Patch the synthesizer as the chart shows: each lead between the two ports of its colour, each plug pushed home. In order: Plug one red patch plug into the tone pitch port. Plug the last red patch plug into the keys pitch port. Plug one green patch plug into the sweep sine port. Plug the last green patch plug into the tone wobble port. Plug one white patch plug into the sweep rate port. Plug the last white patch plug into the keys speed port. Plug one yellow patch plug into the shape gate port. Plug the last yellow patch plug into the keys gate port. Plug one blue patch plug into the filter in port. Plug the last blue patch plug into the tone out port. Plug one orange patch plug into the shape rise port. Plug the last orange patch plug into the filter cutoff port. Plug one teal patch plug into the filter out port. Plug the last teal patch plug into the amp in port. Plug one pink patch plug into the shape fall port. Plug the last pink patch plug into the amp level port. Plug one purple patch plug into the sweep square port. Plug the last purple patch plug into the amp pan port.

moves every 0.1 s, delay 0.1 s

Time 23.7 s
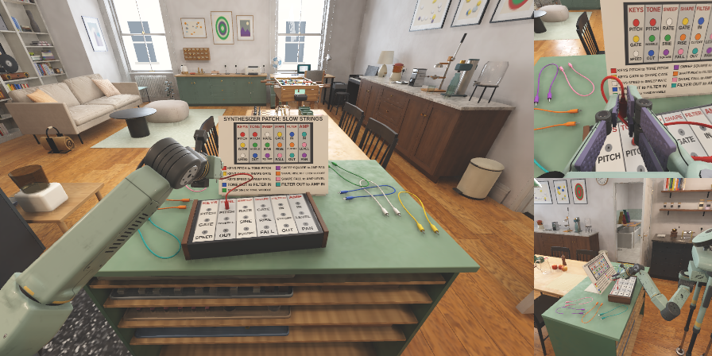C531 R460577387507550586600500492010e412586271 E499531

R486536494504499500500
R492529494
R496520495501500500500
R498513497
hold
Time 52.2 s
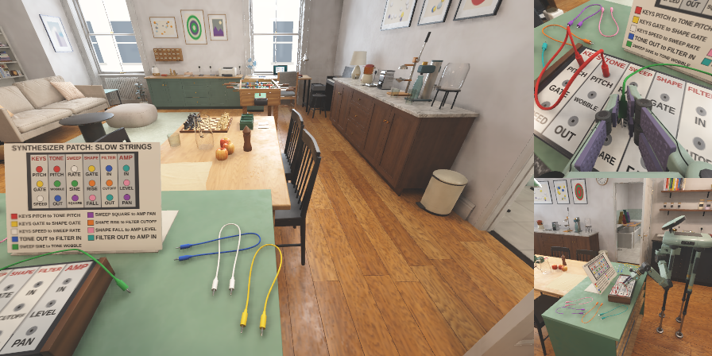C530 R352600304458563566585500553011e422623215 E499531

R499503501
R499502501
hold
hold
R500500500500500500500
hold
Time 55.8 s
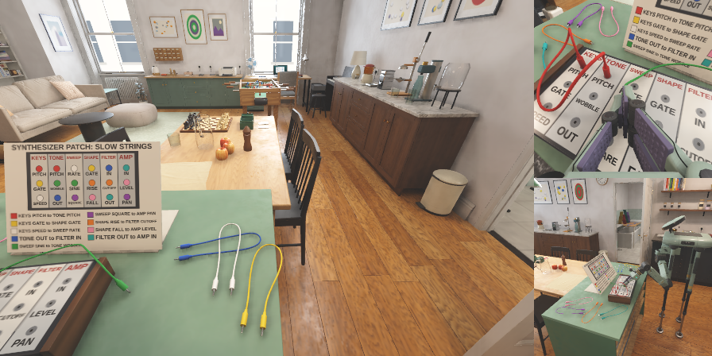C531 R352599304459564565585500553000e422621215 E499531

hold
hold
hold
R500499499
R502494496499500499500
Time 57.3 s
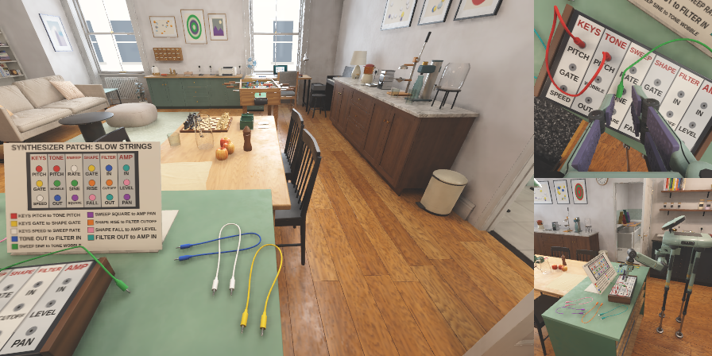C531 R352587303491598515584500554024e409568233 E499531

R499502501489499494500
Re502490515
R500501501498500499500
R500501500
hold
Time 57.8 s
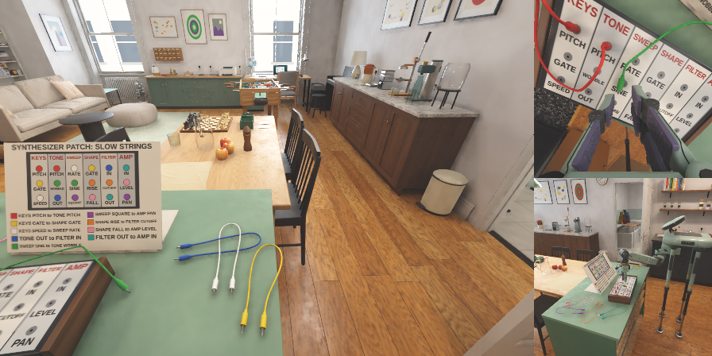C531 R352588304502600497583500556024e411558246 E499531

hold
hold
R499502502500503500500e502498499
R498505503500506500500e501496501
R496509506500509500500e502498503
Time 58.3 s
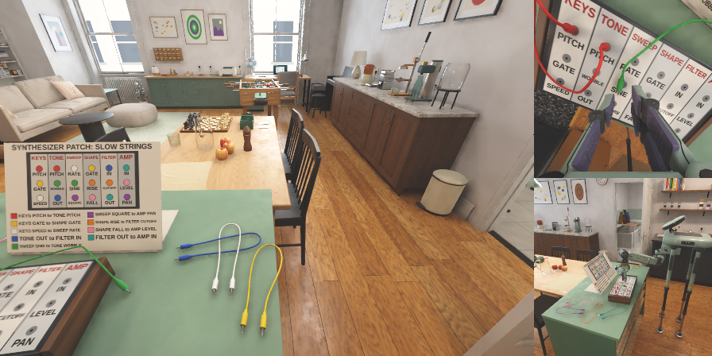C531 R351589304502600497585500553024e411558247 E499531

R494512507500512500500e501502506
R494514508500513500500e500505507
R495515506500511500500
R497516504501507501500
R498517501
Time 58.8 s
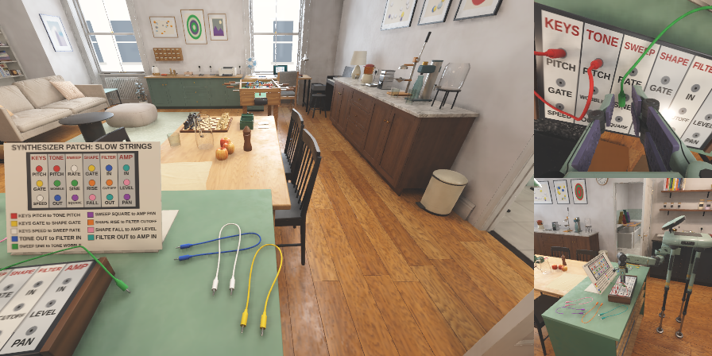C531 R349595308501600497594500535024e411559250 E499531

R500514500500501500500
R500509500
hold
R500502500
hold
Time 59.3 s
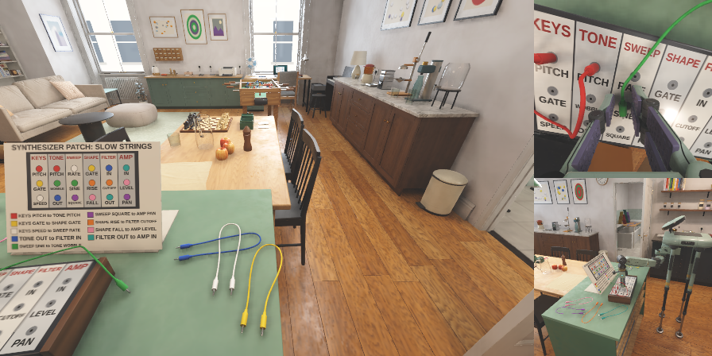C531 R349601308501600497594500534024e410562248 E499531

hold
R500500500500500500476
hold
hold
hold
hold
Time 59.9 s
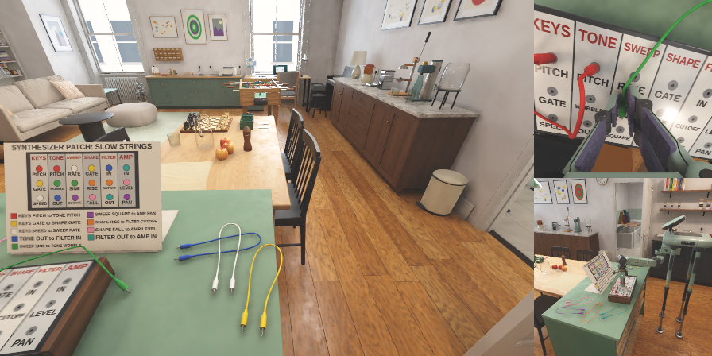C531 R349601308501600497594500534011e410562248 E499531

hold
hold
hold
hold
Re499504501
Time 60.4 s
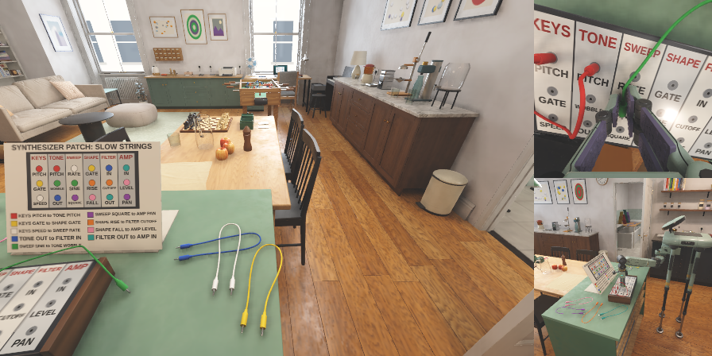C531 R349601308501600497594500534010e410562248 E499531

Re498508502
R500500500e498511502
R500496500503500501500e499509493
R500490500508499503500e500506480
R500484500516497507500
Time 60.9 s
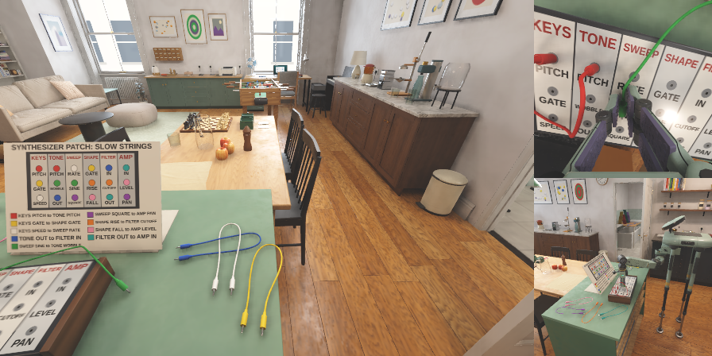C531 R349600308500600500594500534010e409566247 E499531

R500482500523494510500
R500483500529492512500
R500489500531492513500
R501495500532492515500
R501499501530492515500
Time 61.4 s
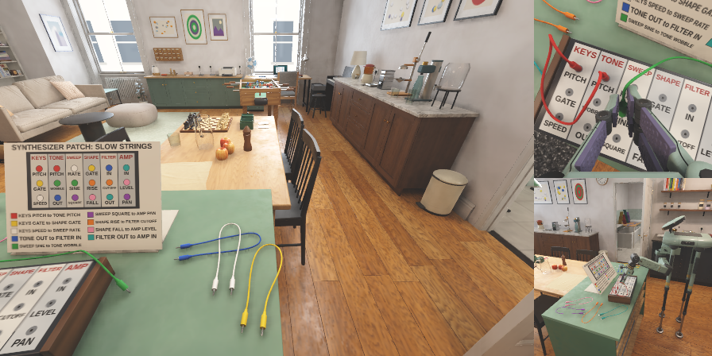C531 R349592308477587543589502545010e411576220 E499531

R502501501525494512500e517558469
R502501500517497508500e512551489
R500501500509498505500
hold
hold
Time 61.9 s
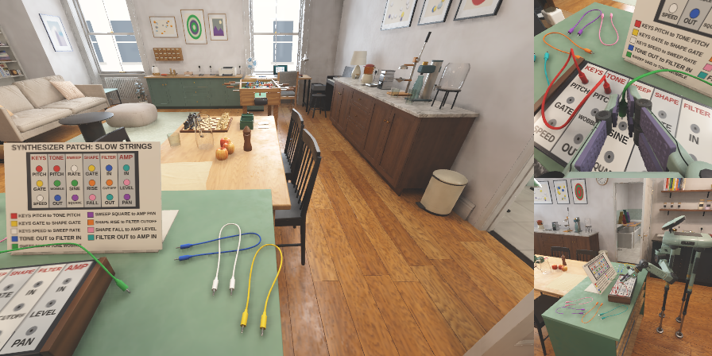C531 R349592308460564565585500553010e418601206 E499531

Re500504502
R500501500500500500500e499509506
Re499514510
Re499517513
R501501499e500515510
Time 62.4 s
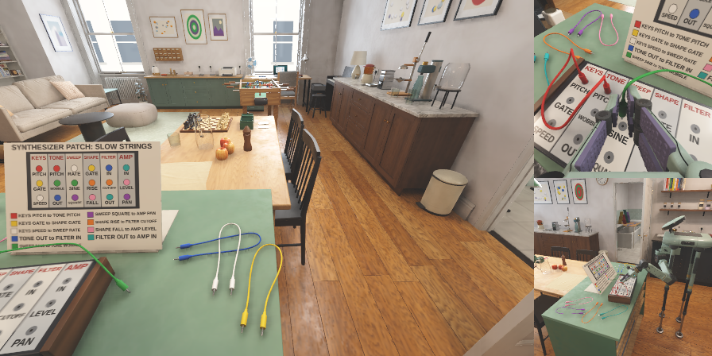C531 R349592308460564565585500553010e418605208 E499531

R503503496
R504504495
R503505496
R502506498
R501506499
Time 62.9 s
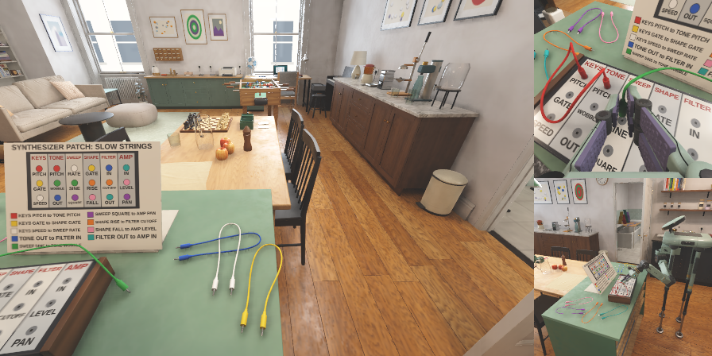C531 R351594307459564565585500553010e419610210 E499531

R500506500
R500507500
R501506498
R502505496
R503504495
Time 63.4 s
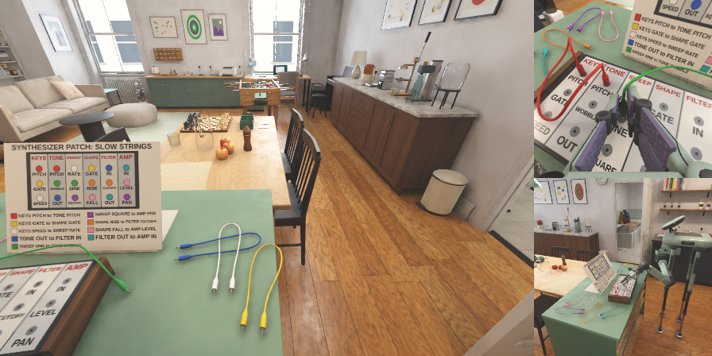C531 R351596306459563566585500553010e420612209 E499531

R503504494
R503504495
R503504496e501505503
R502503497
R501504498e500499499
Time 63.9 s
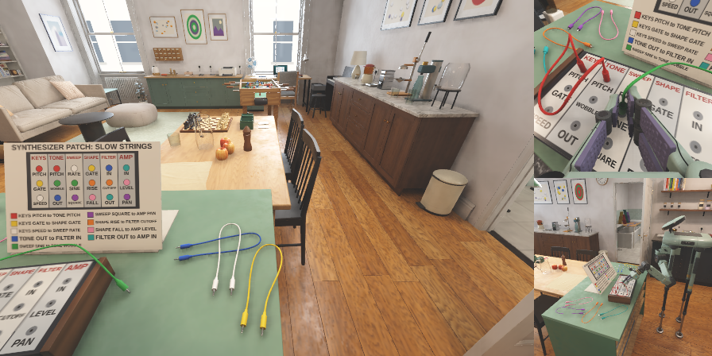C531 R352597305459563566585500553010e421614208 E499531

Re500495496
hold
R500503499
hold
hold
R501506498
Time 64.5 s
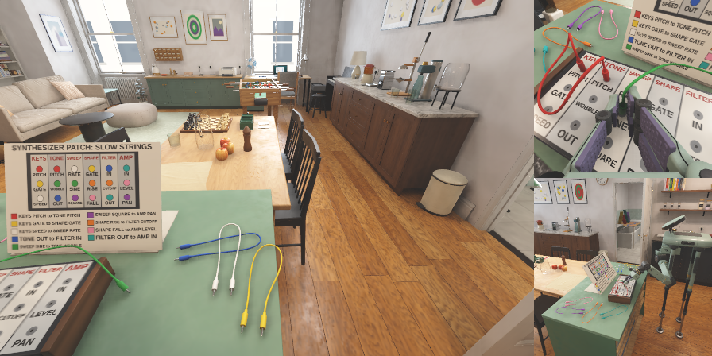C531 R352598305459563566585500553010e421614208 E499531

R502509498e502509503
R501511498e502511504
R501512498
R501510499
hold
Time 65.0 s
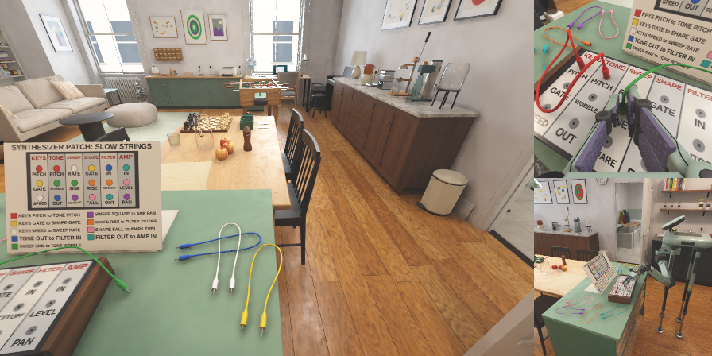C530 R352599304458562566585500553010e422617209 E499531

R501506499
R501501499
hold
hold
R500500500500500500500
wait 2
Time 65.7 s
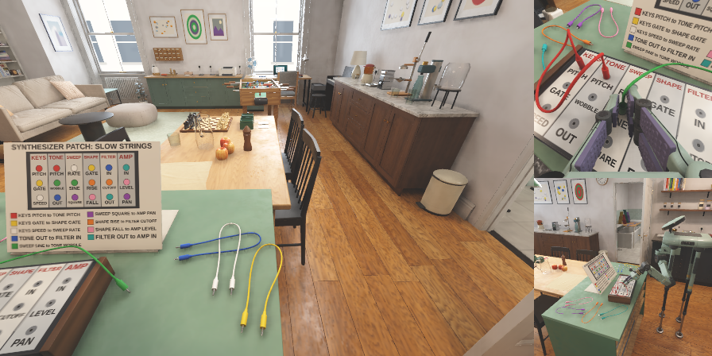C531 R352598304459563566585500553010e422616209 E499531

hold
R500500500500500500514
hold
hold
hold
hold
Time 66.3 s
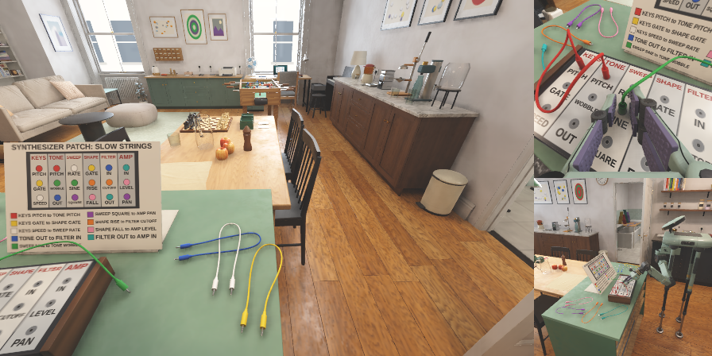C531 R352598304459563566585500553023e422616209 E499531

R502497497
R505494493499500499500
R508485488497500498500e497492499
R510475485496500498500e494485499
R513464483495500497500
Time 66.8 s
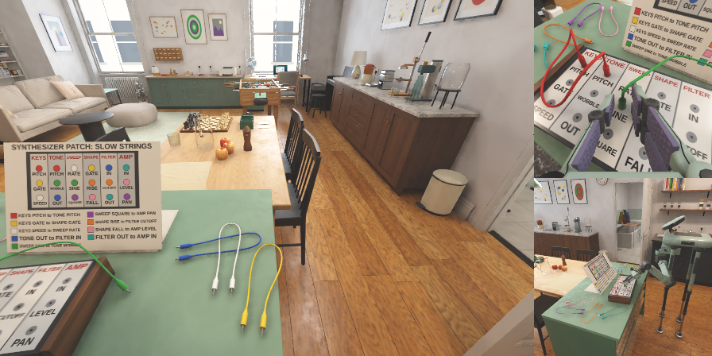C531 R354595301460565565585500553024e421614208 E499531

R517456482494500496500
R523452488493501496500
R528452497493501496500
R534457508494501496500e492452504
R540462516496501497500
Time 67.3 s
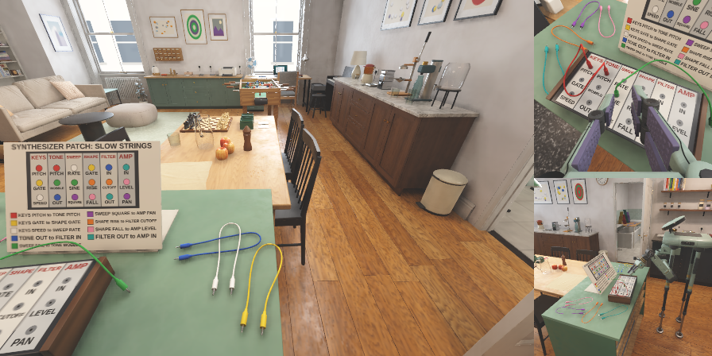C531 R364572295464574557585501552024e416594207 E499531

R545471522497500498500e501454497
R547480526497499498500e501459501
R550488527497497498500e503459502
R552496530497495497500e502462508
R550506529495492495500e500465517
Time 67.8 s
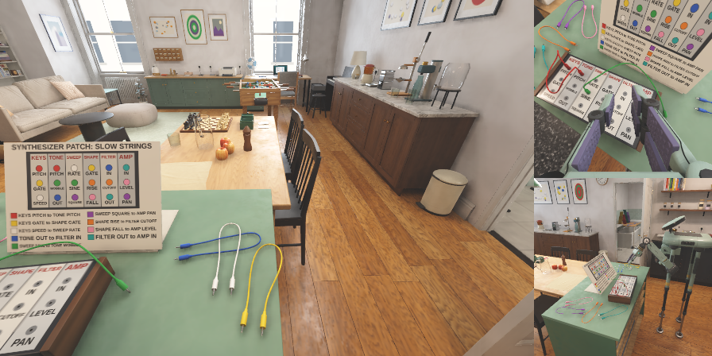C531 R389558306466579552584501554024e416571208 E499531

R547514529493490493500
R542522528490486491500
R536527525488483488500
R526531521486482483500
R517532516484481479500
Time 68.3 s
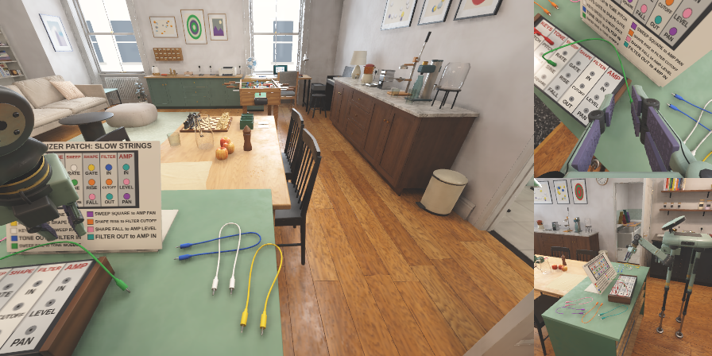C531 R412567321469590531570500571024e415553223 E499531

R508528510484483479500
R503523505486486480500e500492525
R499516502491490484500e502492513
R498510501495493489500
R499505500497497494500
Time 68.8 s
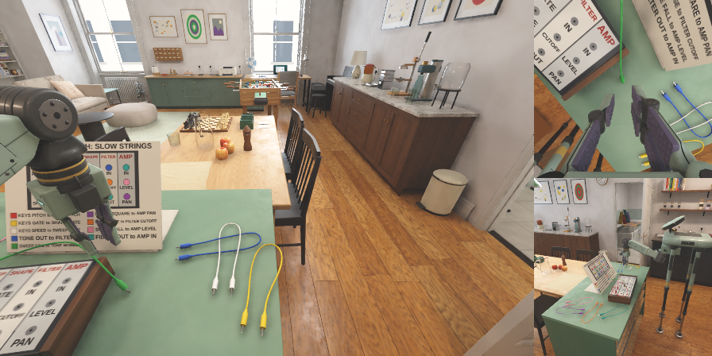C531 R417580326498600501547500588024e414548240 E499531

R499502500
hold
hold
R499507500501499503500
R499517500502498505500
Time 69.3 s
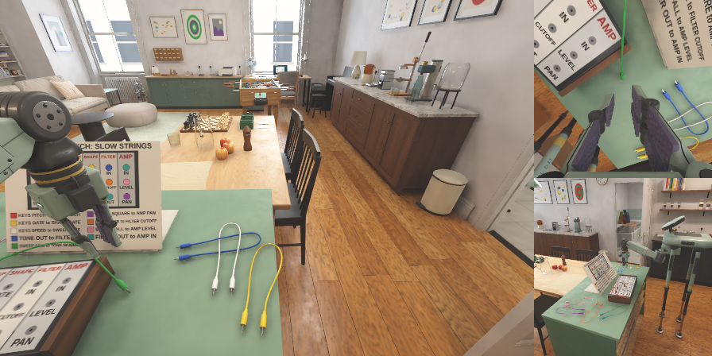C531 R417582326503600498545500589024e414549241 E499531

R498530500504498508500
R497539501505497510500
R496542501505497511500
R497542500505497510500
R497536500504497508500
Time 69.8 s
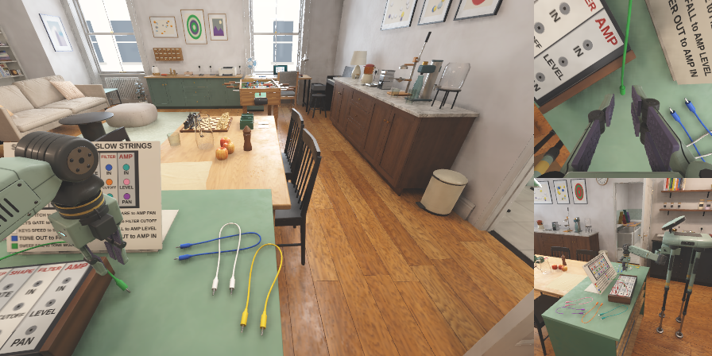C531 R415598326488599504540501591024e413553235 E499531

R496529501503498505500
R497518501
R498511501
R499505500
hold
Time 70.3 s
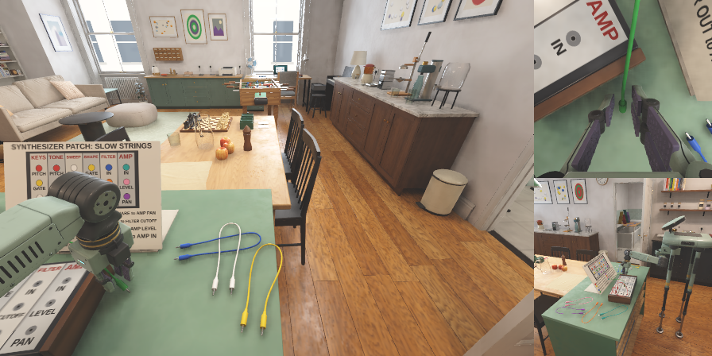C531 R414611327480598508538500593024e412558233 E499531

hold
hold
R500500500500500500476
hold
hold
hold
